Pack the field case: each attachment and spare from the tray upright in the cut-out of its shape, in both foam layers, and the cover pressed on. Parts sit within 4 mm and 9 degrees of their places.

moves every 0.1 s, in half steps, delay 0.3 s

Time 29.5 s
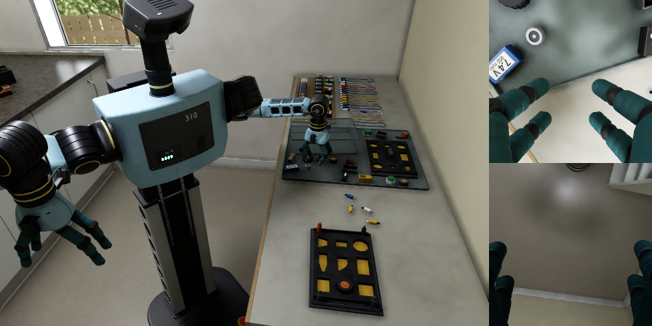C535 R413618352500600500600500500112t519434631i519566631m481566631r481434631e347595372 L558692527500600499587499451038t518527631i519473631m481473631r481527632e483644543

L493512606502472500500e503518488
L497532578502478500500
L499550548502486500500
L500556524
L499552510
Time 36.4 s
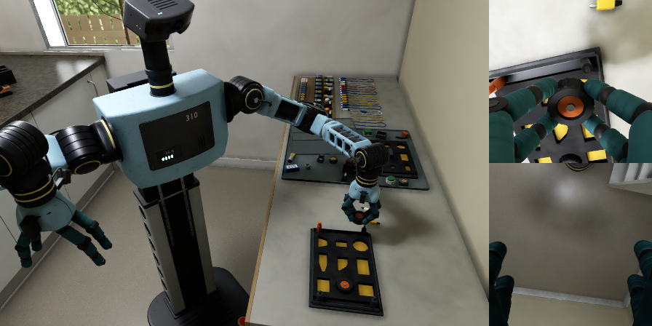C535 R413618352500600500600500500112t519434631i519566631m481566631r481434631e347595373 L579691441499600501592501461023t519520630i519481630m481481630r481519630e546641512

L498554496498502498500
L498540500
L500528502
L500514500
hold
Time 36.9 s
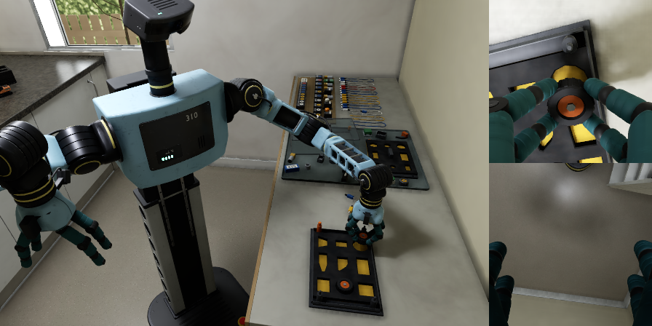C535 R413618352500600500600500500112t519434631i519566631m481566631r481434631e347595373 L580702433500600500592500460023t519520630i519481630m481481630r481519630e546646502

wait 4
L498498502t499491497i501518493m501516494r501482493
hold
hold
Li501518493m501516494r501482493
Li501518493m501516494r501482493
Li501518493m501516494r501482493
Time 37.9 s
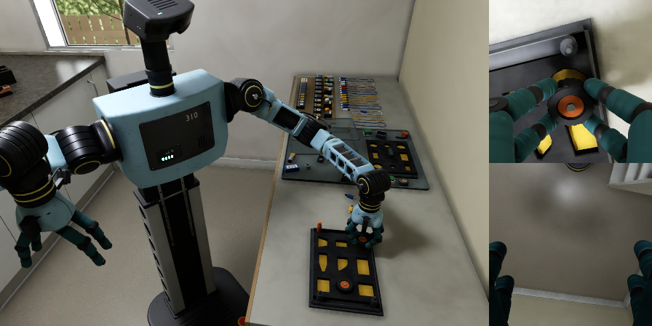C535 R413618352500600500600500500112t519434631i519566631m481566631r481434631e347595373 L580705433500600500592499460023t519520630i519481630m481481630r481519630e546647502

Li501518493m501516494r501482493
L500502504i501518493m501516494r501482493
L500506506i501518493m501516494r501482493
L499510508500500502500i502518493m502516494r502482493
L497512508i502518493m502516494r502482493
L498512504i502518493m502516494r502482493
L498512502i502518493m502516494r502482493
L498510500i502518493m502516494r502482493
L498508500i502518493m502516494r502482493
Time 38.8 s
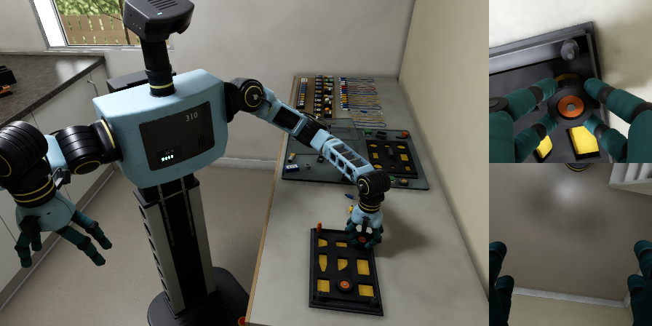C535 R413618352500600500600500500112t519434631i519566631m481566631r481434631e347595373 L580707434500600500592500460023t519520630i519481630m481481630r481519630e545647502

Li502518493m502516494r502482493
L500502502i502518493m502516494r502482493
Li502518493m502516494r502482493
Li502518493m502516494r502482493
Li502518493m502516494r502482493
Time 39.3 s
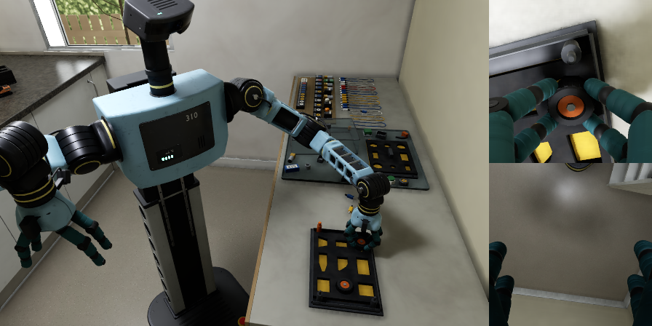C535 R413618352500600500600500500112t519434631i519566631m481566631r481434631e347595373 L580709434499600500592500460023t519520630i519481630m481481630r481519630e545648502

Lt499493498i501514495m501512496r501486495
Lt500498500i501505499m501504499r501495499
Lt500501500i500499500m500499500r500501500
Lt500503500i500497500m500497500r500503500
Lt500505500i500495500m500495500r500505500
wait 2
Li500498500r500502500
Lt500501500i500498500m500498500r500502500
hold
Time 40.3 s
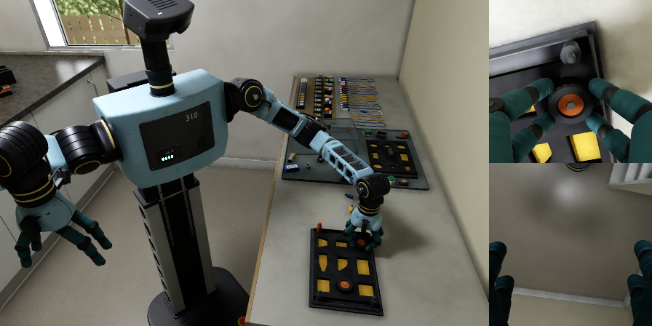C535 R413618352500600500600500500112t519434631i519566631m481566631r481434631e347595373 L580709434500600500592500460032t519524631i519476631m481477630r481524631e545648502

Lt500501500
Li500499500r500501500
Lm500499501
hold
L498496502
L498486502e498504498
L498472502t499501500
L498452504
L499436508
L504428526500510500500
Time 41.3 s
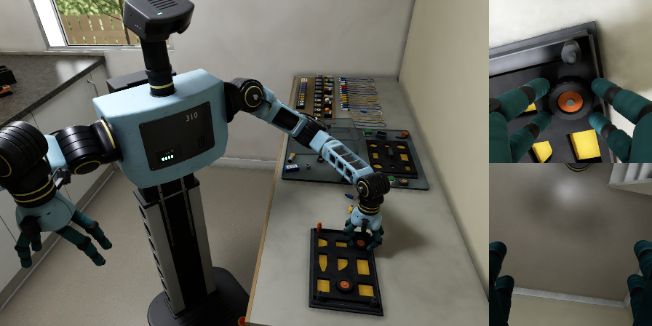C535 R413618352500600500600500500112t519434631i519566631m481566631r481434631e347595373 L580708434500600500592500460037t519526631i519473631m481473631r481527631e545648502

L509430551500520500500
L511450577500532500500
L512472593502540500500e501442578
L515490603502544502500
L515498605502546502500e481450577
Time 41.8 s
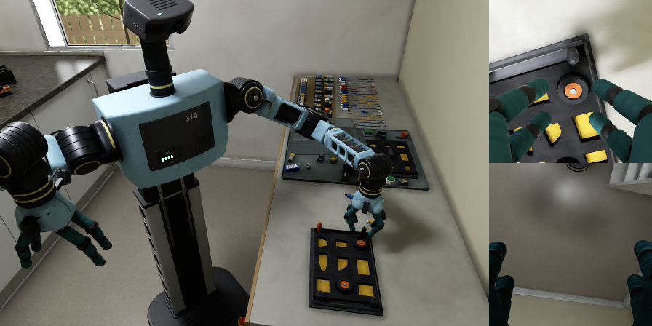C535 R413618352500600500600500500112t519434631i519566631m481566631r481434631e347595373 L581694439500600500589499454038t518527631i519473631m481473631r481527631e547643507

L517498605500546500500
L515498605500544500500
L517498605502544500500
L519498607502544500500
L519500607502544498500
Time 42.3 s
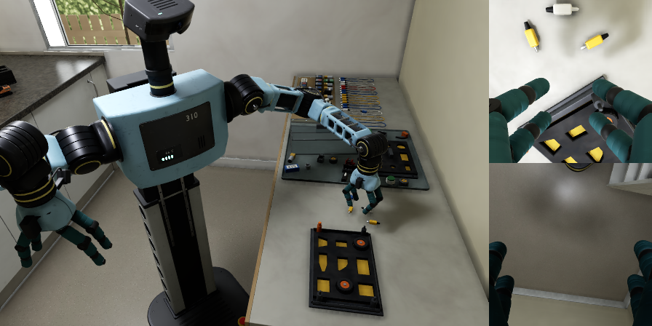C535 R413618352500600500600500500112t519434631i519566631m481566631r481434631e347595373 L584692461500600499568499427038t518527631i519473631m481473631r481527631e544632525

L517502607502544498500
L515504607502544498500
L515506605502544500500
L517504607502544500500e462504524
L519502609502544498500e463514516
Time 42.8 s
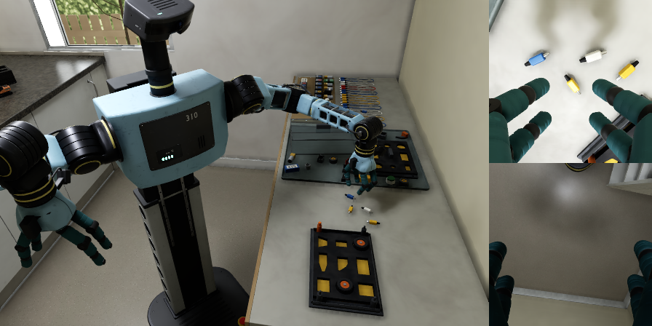C535 R413618352500600500600500500112t519434631i519566631m481566631r481434631e347595372 L588692484500600499540499408038t518527631i519473631m481473631r481527631e533633536

L517502609502544498500
L515504609502544498500e469514510
L515504609502544500500e476514506
L515504609502542500500
L513504603502540500500e488502505
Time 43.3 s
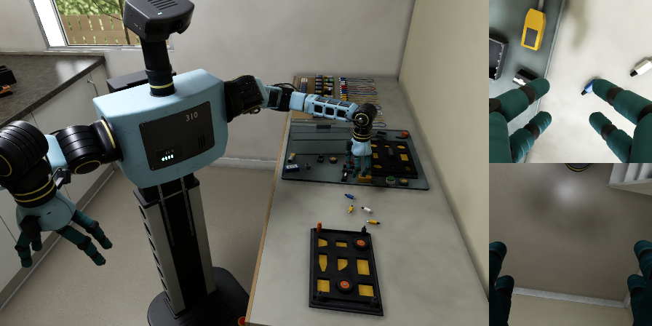C535 R413618352500600500600500500112t519434631i519566631m481566631r481434631e347595372 L592692505501600499511499401038t518527631i519473631m481473631r481527631e524634541

L512510595502538500500e492508499
L509528573502530500500
L507546549502520500500
L503554522
L499552508502504498500
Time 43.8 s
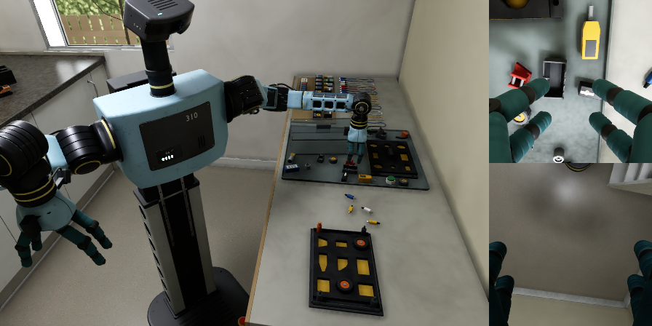C535 R413618353500600500600500500112t519434631i519566631m481566631r481434631e347595372 L596694530500600499476499403038t518527631i519473631m481473631r481527631e520636542

L498540502
L498528500
hold
hold
hold
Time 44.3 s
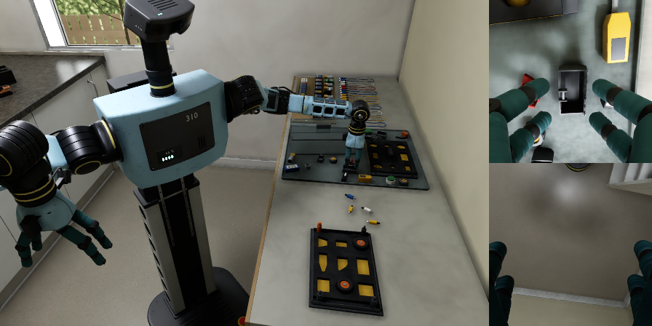C535 R413618352500600500600500500112t519434631i519566631m481566631r481434631e347596372 L597704534500600500470500405038t518527631i519473631m481473631r481527631e521638541

hold
L498504500
L498512498
L498518498
L498522498
L498522500
L500518500
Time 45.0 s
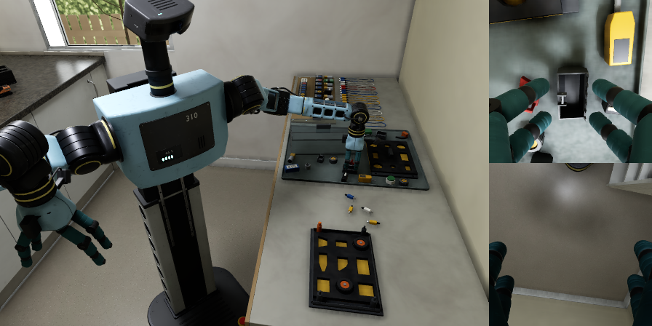C535 R413618353500600500600500500112t519434631i519566631m481566631r481434631e347596372 L597706534501600500470500405038t518527631i519473631m481473631r481527631e521639540

L500514500498500500500
L498510500
L498506500
hold
hold
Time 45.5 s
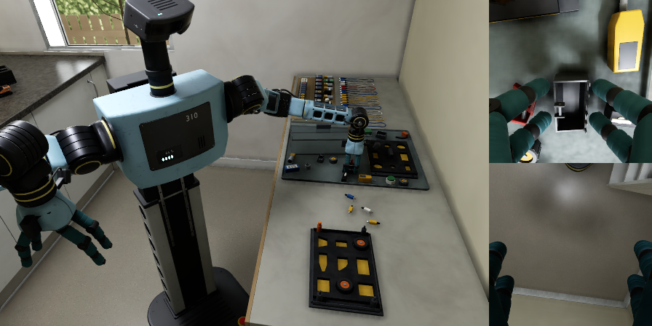C535 R413618353500600500600500500112t519434631i519566631m481566631r481434631e347596372 L597710533501600500470500405038t518527631i519473631m481473631r481527631e522640539

hold
Lt500496500i500504500m500505500r500495500
hold
Lt500496500i500504500m500506500
Lt500496500i500504500m500505500r500495500
Lt500496500i500504500m500501500r500501500
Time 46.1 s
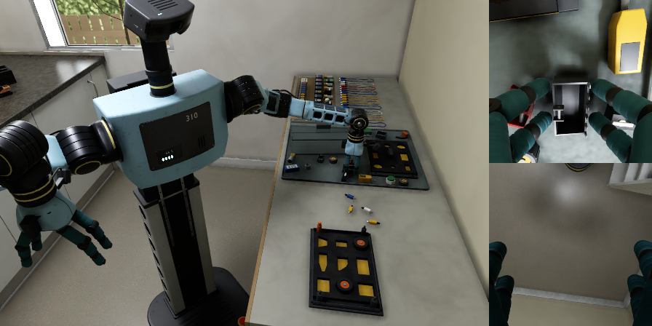C535 R413618352500600500600500500112t519434631i519566631m481566631r481434631e347596372 L597711533500600499470500405037t518527631i519474631m481474631r481526631e522640539

Lt500498499i500504499m500506498r500495498
Lt500494498i500511497m500513496r500488496
Lt500489496i500518493m500521492r500480493
Lt500488496i500519493m500521492r500480493
hold
hold
